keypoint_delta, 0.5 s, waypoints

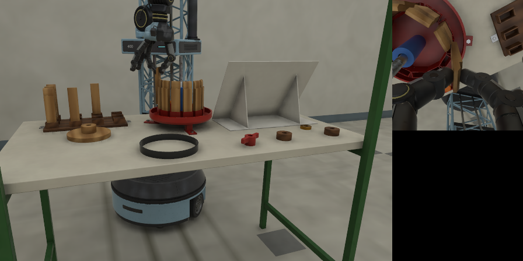R -153 94 1230, -7 100 2, -98 -7 18, 4, tips 0 -16 175, 30 94 176, 0 10 177, -30 94 176. Base. Camera 1063, 0 28 96, 100 -2 0

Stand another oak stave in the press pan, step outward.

R509517498496500500505501499t500509496i500500500m500485493r500500500 B500500500
